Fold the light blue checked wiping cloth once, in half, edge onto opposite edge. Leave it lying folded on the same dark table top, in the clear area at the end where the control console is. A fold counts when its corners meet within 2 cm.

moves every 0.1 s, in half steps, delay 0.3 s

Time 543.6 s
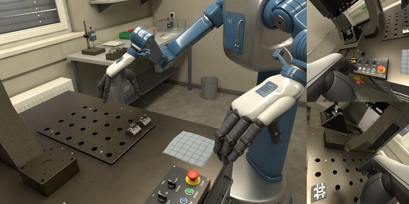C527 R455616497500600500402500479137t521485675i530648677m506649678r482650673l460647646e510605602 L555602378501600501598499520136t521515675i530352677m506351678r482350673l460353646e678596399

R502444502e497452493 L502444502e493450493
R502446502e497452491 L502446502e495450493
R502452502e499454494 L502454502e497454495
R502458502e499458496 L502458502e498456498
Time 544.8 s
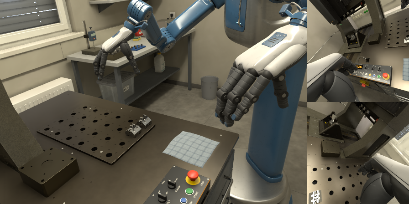C527 R455588497500600500402500479137t521485675i530648677m506649678r482650673l460647646e510578602 L555573378501600501598499520136t521515675i530352677m506351678r482350673l460353646e678569399

R501458504e501458496 L501456504e498454498
R501458504e501458496 L502456502e498454498
R502454502e499456494 L502452502e497454495
R504454503e499456494 L504454503e497456495
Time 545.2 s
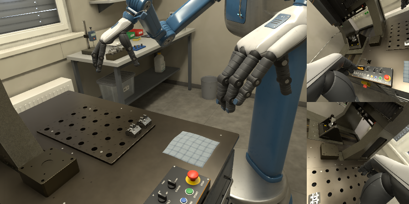C527 R455579497500600500402500479137t521485675i530648677m506649678r482650673l460647646e510569602 L555565378501600501598499520136t521515675i530352677m506351678r482350673l460353646e678560399

R504456503e499458496 L504456503e496456497
R502456502e499456496 L501456504e497456495
R501456504e499458496 L501456504e497456495
R501458504e501460496 L501458504e496458497
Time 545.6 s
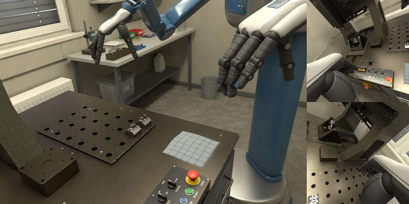C527 R455570497500600500402500479137t521485675i530648677m506649678r482650673l460647646e510560602 L555555378501600501598499520136t521515675i530352677m506351678r482350673l460353646e678551399

R502464502e503460496 L502462502e498458500
R502470502e502460498 L502468502e502458502
R503478505e502472498 L504478503e500470500
R503486505 L503488505
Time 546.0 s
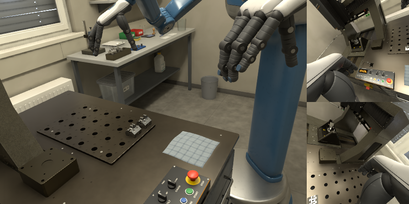C527 R455561497500600500402500479137t521485675i530648677m506649678r482650673l460647646e510551602 L555547378501600501598499520136t521515675i530352677m506351678r482350673l460353646e678542399

R502494502
hold
hold
hold
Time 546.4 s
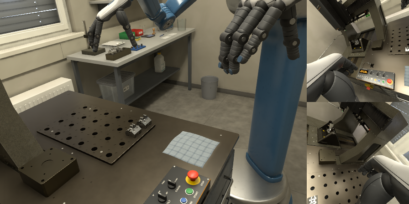C527 R455559497500600500402500479137t521485675i530648677m506649678r482650673l460647646e511548602 L555545378501600501598499520136t521515675i530352677m506351678r482350673l460353646e678539400

R503496505
hold
Li501500500m501500500r500518502l500505503
L502496502i503500500m502500500r500555491l503538510
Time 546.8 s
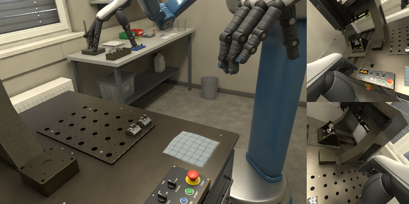C527 R455559496500600500402500479137t521485675i530648677m506649678r482650673l460647646e511548602 L555545378501600501598499520136t521515675i530352677m506351678r482350673l460353646e678539399

Lm503500500r502586454l509579491
Li503499500r504571429l510584450
Lr502532438l505550434
Lr501506470l501512450
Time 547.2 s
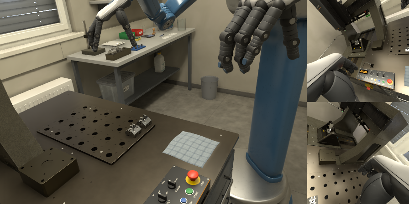C527 R455559497500600500402500479137t521485675i530648677m506649678r482650673l460647646e511548602 L555544378501600501598499520136t521515675i532352677m508351678r483410660l464396655e678539399

Lr501500493l500499483
Lr501500497l501500497
Lr500500497l501499498
Ri501500500m501500500r500482502l500495503 Lr500500497l500498497
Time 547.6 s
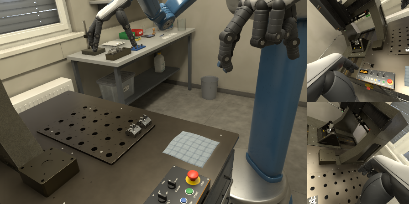C527 R455559497500600500402500479137t521485675i530648677m506649678r482650673l460647646e511548602 L555544378501600501598499520136t521516675i534352677m509351678r485444599l469446588e678539399

Ri503500500m502500500r500445491l503462510 Li500499500r500500497l500499497
Rm503500500r502414454l509421491 Lr500500497
Ri503501500r504429429l510416450
Rr502468438l505450434
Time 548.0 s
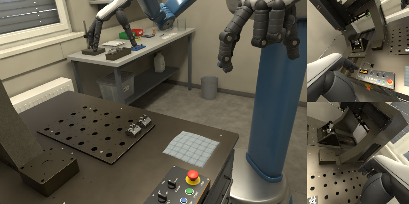C527 R455559497500600500402500479137t521485675i531648677m507649678r482626674l461636651e511548602 L555544378501600501598499520136t521516675i534352677m509351678r486443596l469445585e678539399

Rr501494470l501488450
Rr501500493l500501483
Rt500501500i500499500m500499500r501500494l501502493 Lt500499500i500504501m500501500
R513508496500496500500t500504501i500496501m500496500l501501497e497496504 L502510514500498500500t500496501i500507501m500504500
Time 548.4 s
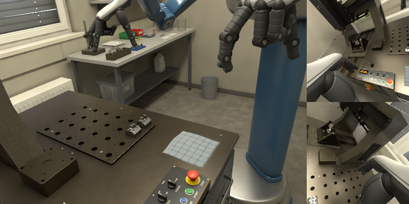C527 R455559497500600500402500479137t521484675i534648677m509649678r485557600l469553591e511548602 L555544378501600501598499520136t521516675i534351677m509351678r486443594l469445585e678539399

R526524488498490500500t500507501i500493500m500492500e492490515 L499530530500494500500t500493501i500510501m500508500
R542542480498484500500t500509501i500494499m500490500e500502516 L497552548500492502500t500491501i500510500m500510500
R555558472498480500500t500510501i500494499m500489500e515522508 L495570560500490502500t500490501i500510500m500511500
R562566467498476500500t500510500i500493499m500490500 L491578567502488502500t500490500i500510500m500510500
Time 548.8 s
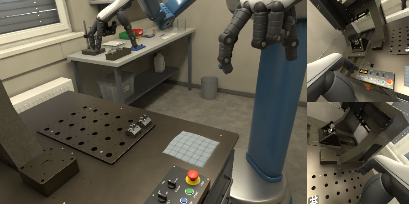C527 R458561495500600500403500476134t521488676i534641679m509645678r486557595l470555585e510547604 L555548381501600501597499522133t521512676i534359678m509355678r486443594l469445585e679540401

R562566465496474499500t500511500i500491500m500489500 L491582569502486502500t500489500i500510500m500511500
R562566465496476497500t500511500i500490500m500489500 L493582568502486502500t500489500i500510500m500511500
R562568465496476497500t500510500i500490500m500489500 L493582568500488502500t500490500i500510500m500511500
R562568465496476497500t500511500i500489500m500489500 L491582567500488502500t500489500i500511500m500511500
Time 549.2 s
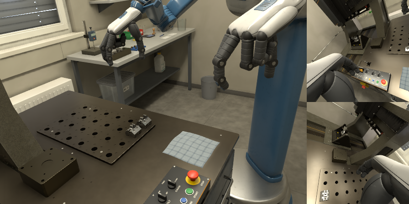C527 R470575488501600499409500460109t521502677i533631678m509631678r486557594l470555585e514553606 L553564394500600502595500531106t521498677i534372678m509369678r486443594l469445585e683548409

R560570467496476499500t500510500i500489500m500489500 L491582567502488502500t500490500i500511500m500511500
R560570469496476499500t500510500i500489500m500489500e522524501 L492582566502488502500t500490500i500511500m500511500
R560572469496476499500t500510500i500489500m500489500 L492582564502488502500t500490500i500511500m500511500
R556570468496476499500t500509500i500489500m500489500 L490584561502488502500t500490500i500511500m500511500
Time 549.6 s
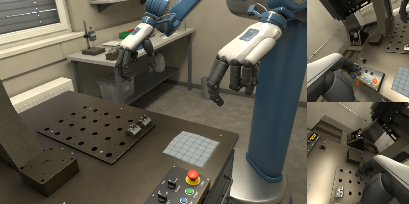C527 R483590480502600499417501444081t521515677i533618678m509617678r486557594l470555585e520560606 L551583408499600502591500540079t521485677i534386678m509383678r486443594l469445585e685557420

R556574468496476497500t500509500i500489500m500489500 L493586560500486502500t500490500i500511500m500511500
R555576470496476497500t500509500i500489500m500490500 L493588560500486502500t500490500i500506500m500510500
R553576472496476499500t500510500i500495500m500495500 L491588557502488502500t500490500i500505500m500505500
R549578473496476499500t500509500i500495500m500495500e519516495 L490590553502488502500t500496500m500505500
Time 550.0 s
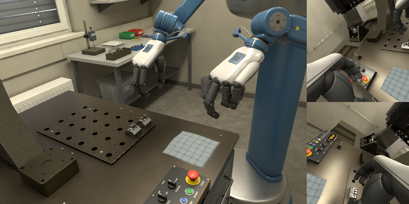C527 R495606472503600498429501430056t521526677i533603678m509603678r486557594l470555585e525564605 L549601421498600503587500549053t521473677i534400678m509397678r486443594l469445585e685568434

R546582475496476499500t500505499i500496499m500496499r500500499e515512492 L490592551499488504500t500496500
R542584476496476499500t500500499i500499500m500499500 L491596547500486502500t500496499i500503499m500503499
R540586478494476497500t500501500i500499500m500499500 L492598541502486502500t500499500i500501500m500501500
R531582483494478497500t501511498i499495499m500495499r500500498l500501499 L493590533502488502500t500499500
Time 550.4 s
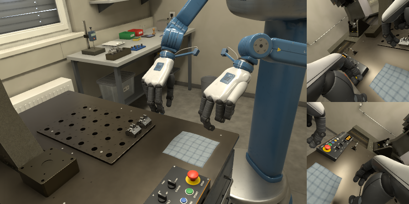C527 R505624466504600499443501418037t522537677i533596678m509595678r486557594l470555585e529568604 L546621432496600504582501557039t522465677i534405678m509405678r486443594l469445585e684577452

R524574488496480499500t500499500i501500500m501500500r500500499 L494580525500490502500t500493498i499503499m500503499r500499498l501499498
R515558492496484499500t499499500i500501500m500501500r500500501l500500501 L493566517500492502500t500499500i500499500m501500500r500499500l501500500
R511544496496490499500m500503501 L495550509500494502500i500499500m500499500
R504526499496494501500 L499528504500496502500m500498501r500500501l500500501
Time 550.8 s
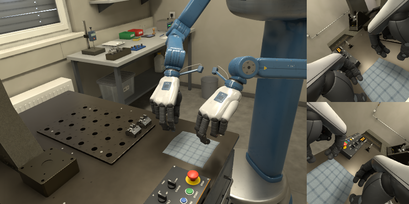C527 R512642461506600498458501409028t522543675i533592677m509592677r486557593l470556584e532570601 L543641439495600505576500565034t522462676i534407678m509406678r486443594l470445584e681583467

R504510503 L502510502
hold
hold
hold
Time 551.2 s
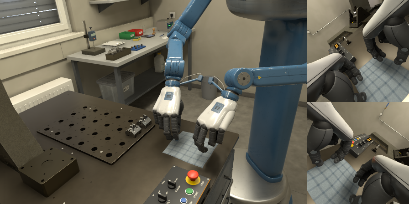C527 R514648460506600497463499407036t521538676i533595678m509595678r486557594l469555585e533571600 L542648440495600505574501567035t521462677i534406678m509405678r486443594l470445584e680585472

hold
R502496502 L502496502
L504494503
Le497500493
hold
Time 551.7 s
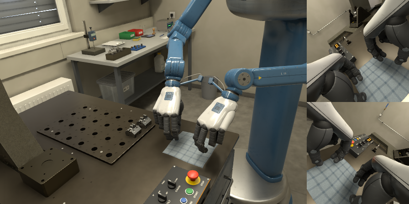C527 R514648461506600496463499407036t521538676i533595678m509595678r486557594l469555585e533571600 L542648441494600504574501567035t521462677i534406678m509405678r486443594l470444584e680585472

hold
R502500502 L500502502
R504510499502502498500 L498512500500498500500
R505520497502504498500 L498522500
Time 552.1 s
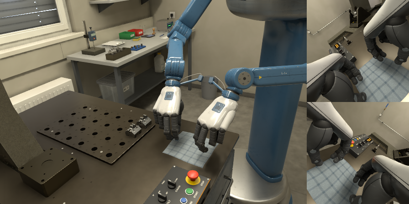C527 R514648461506600496463499407036t521538676i533595678m509595678r486557594l469555585e533571600 L543648441494600504574501567035t521462677i534406678m509405678r486443594l470444584e680585472

R505522497 L498524500
R502520498 L500522502
R502514500 L500516502
R502510502 L500512502
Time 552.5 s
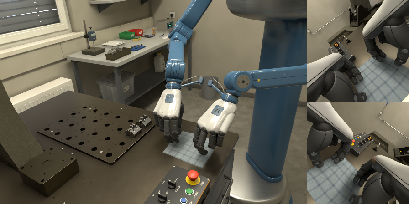C527 R514652460507600498461501408036t521538676i533595678m509595678r486557594l469555585e535572598 L542652440495600505574501568035t521462677i534406678m509405678r486443594l470444584e679586473

R502506502
R502506502 L504506503t500499500
hold
L502504502500500500500
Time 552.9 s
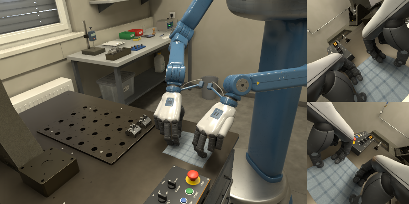C527 R514655459507600497462500408036t521538676i533595678m509595678r486557594l469555585e536572597 L542654440495600505574501568035t521462677i534406678m509406678r486443594l470444584e678586473

Rt501504500i500499500m500499500r500500499l501500499 Lm501499501
Rt501509498i500497499m500497499r500500496l501500496
Rt501511498i500495499m500496499 L502502502
R503504505t501507498i500497499r500500496l501501496 Lm500498501
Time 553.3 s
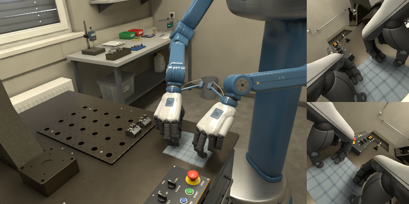C527 R514655459506600497461500408035t521538676i533595678m509594677r486557594l470555585e536573597 L542654440495600505574501567035t521462677i534406678m509406678r486443594l470444584e678586473

Rt500502500i500499500m500499500r500500496l501501496
Rt500498501m500501501r500500496 Lm500497501
Rt499496502i500501501r500500496l500501497 Lt501499500m500497501
Rt499495502i500501501r499501497l500501497
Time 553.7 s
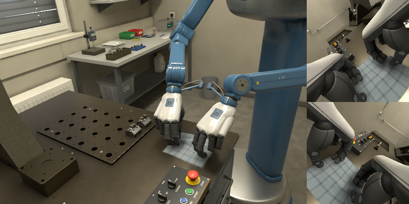C527 R514655459506600497461500408021t522548674i533591677m509590676r486557589l470556580e536573597 L542654440495600505574501568035t521462677i534406678m509406678r486443594l470444584e678586473

Rm500501501r499502498l500501499
Rr499502500l500500501
Rm500500501r500501502l500499503
Rr500500503
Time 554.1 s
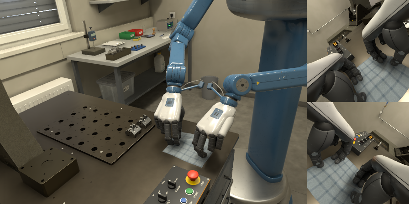C527 R514655459507600497461500408024t522546676i533592678m509590676r486557585l470558576e536573597 L542654440495600505574501567034t521462677i534406678m509406678r486443594l470444584e678586473

Rr500499504l501499503
Lm500497501
Rr500500503l501500502
L502504500
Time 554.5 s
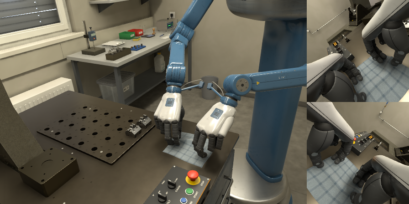C527 R514655459507600497461500408025t522545676i533592678m509590677r486558588l469556580e536573597 L542654440495600505574501567034t521462677i534406678m509406678r486443594l470444584e678586473

Rl500500501
Rr500500501 Lm499497502
Rl500499501
Lt501500500
Lm500497502
L504504503
hold
Rr500500501
Lm501496501
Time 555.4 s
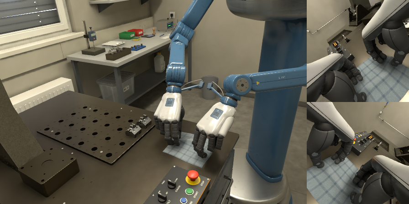C527 R514655459507600497461500408025t522545676i533592678m509590677r486558591l469555583e536573597 L541654440494600504574501567034t522462677i534406678m508406678r486443594l470444584e678586473

hold
hold
L502502502500500500500t499501500
Lt499501501
R503506505498500502500 L502504502m500497502
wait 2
R501504504 L502504500t499502500m500498501
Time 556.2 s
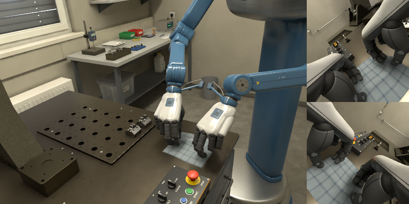C527 R514655459506600497461500408025t522545676i533592678m509590677r486558592l469555583e536573597 L542654440494600504574501568035t522461677i534406678m509404678r486443594l470444584e678586474

Lm500499501
hold
hold
Ri500499500
